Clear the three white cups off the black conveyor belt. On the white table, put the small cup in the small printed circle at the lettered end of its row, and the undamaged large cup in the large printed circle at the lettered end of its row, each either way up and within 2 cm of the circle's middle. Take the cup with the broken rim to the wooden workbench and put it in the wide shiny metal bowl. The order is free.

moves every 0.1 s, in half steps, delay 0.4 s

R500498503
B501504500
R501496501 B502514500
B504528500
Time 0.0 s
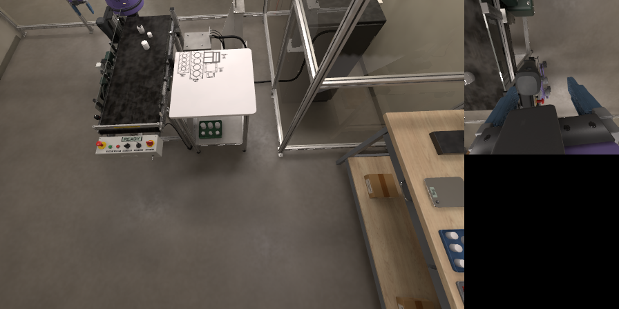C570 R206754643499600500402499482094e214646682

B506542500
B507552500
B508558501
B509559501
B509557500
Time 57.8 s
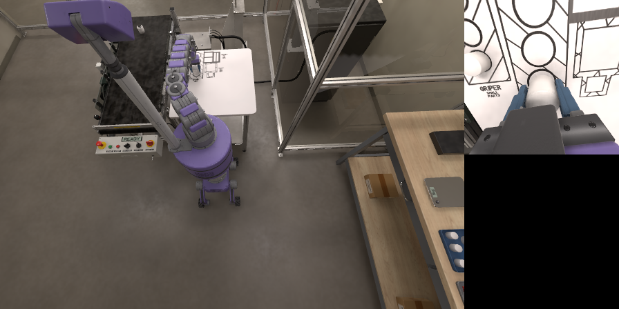C570 R422803537501600501599499512052e424713484

R503504497
R503506497
R503506497
hold
R501496499
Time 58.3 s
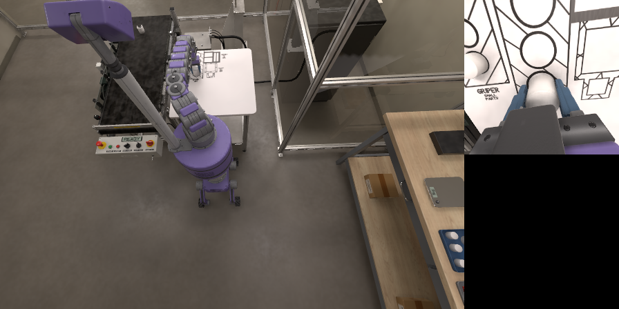C570 R422806537501600501599499512052e425715484

hold
hold
hold
hold
hold
R501498496500500500532
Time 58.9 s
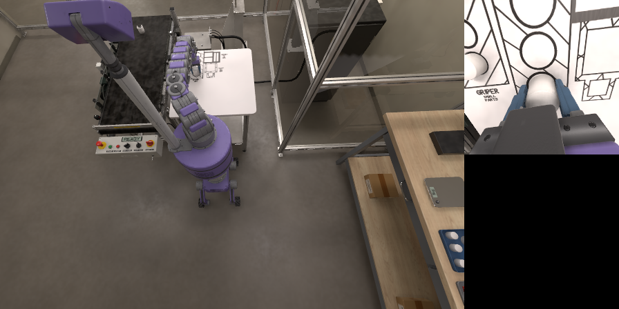C570 R422806537501600501599499512052e425716484

hold
R501496499
hold
hold
hold
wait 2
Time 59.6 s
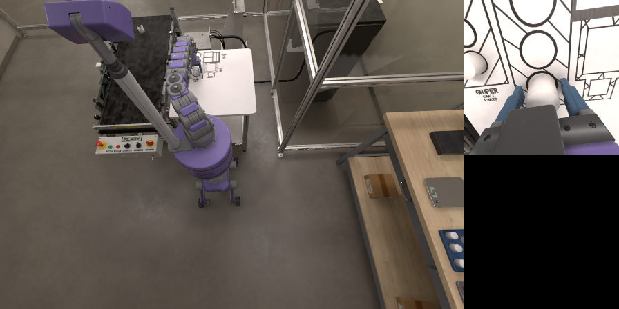C570 R421806537501600501599499512079e424716484

R503480497
R501460496
R501436496
R503422494
R507418484500498500500
R511414477
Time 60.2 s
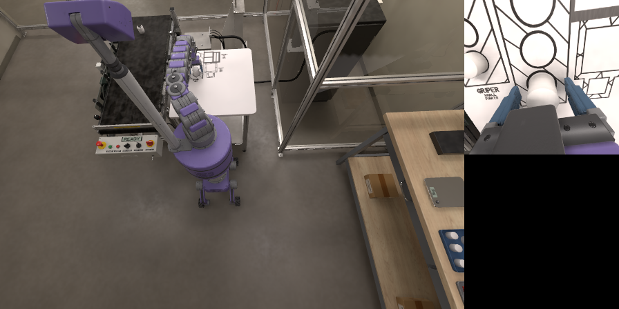C570 R421801536501600501599499512084e424712483

R517416466500498500500
R524422453497498500500
R528430446497498500500
R532436442499498499500
R538444433497498500500
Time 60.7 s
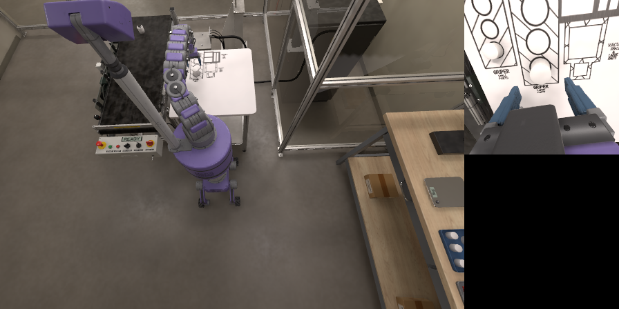C570 R423781532501600502599499514084e428689479

R539450432497498500500
R542458429497498500500
R541462428497498500500
R536468432
R534474438
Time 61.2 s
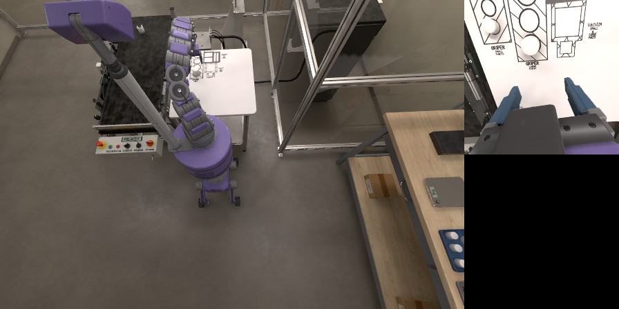C570 R432764514501600502599499516084e442667468

R528480452
R521488465497498500500
R513492482
hold
hold
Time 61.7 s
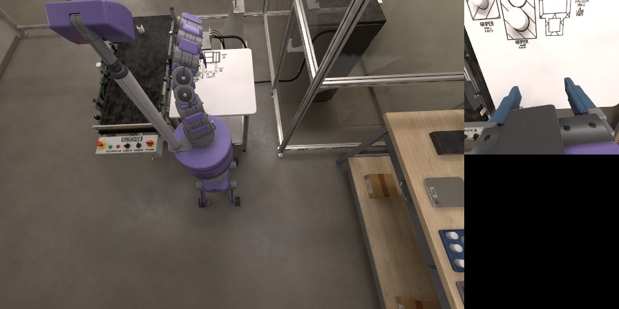C570 R440758499501600502599499517084e454655457

hold
hold
hold
hold
R500498497
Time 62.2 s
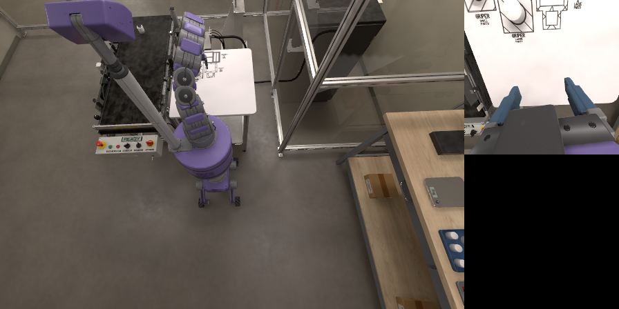C570 R441758497501600501598499518084e456654455

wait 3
B498501500
B493506498
B486512496
B479518495
B471524494
B465529492
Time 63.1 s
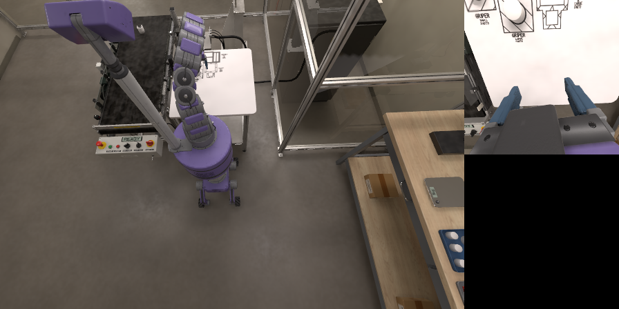C570 R441758496501600501598499518084e455654454

B461533491
B456537490
B452539489
B449542488
B449543488
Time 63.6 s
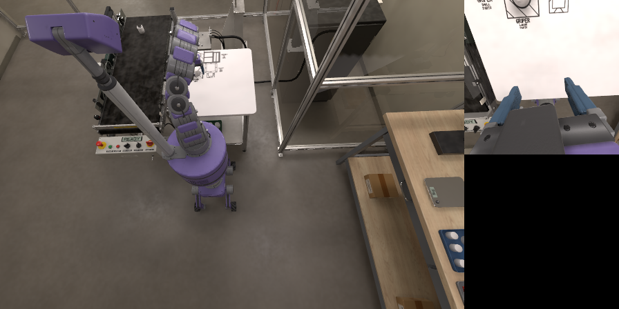C570 R433758481501600501599499515084e443653437

B448544488
B449542488
B450541488
B453539489
B457535490
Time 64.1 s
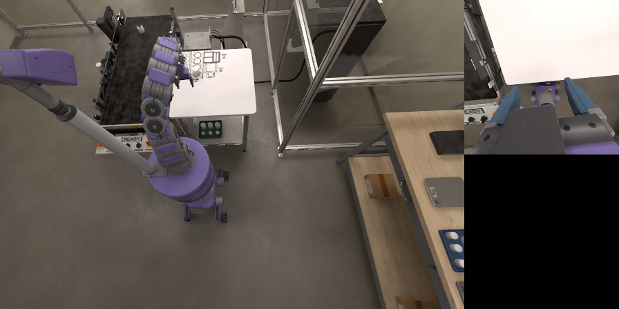C570 R414758452501600501599499511084e425654410

B462531491
B469526493
B475521494
B481516496
B488510497
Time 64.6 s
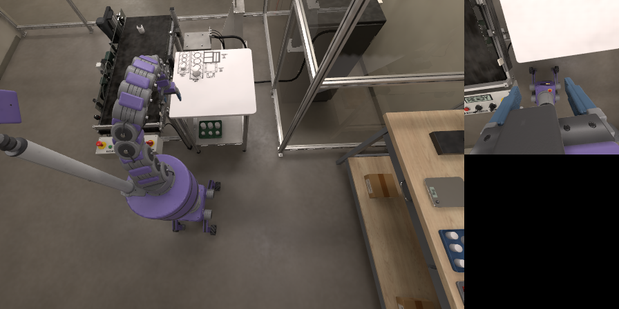C570 R398758430501600501600499507084e408654385

hold
B499504499
B499509498
B497516497
B495523495
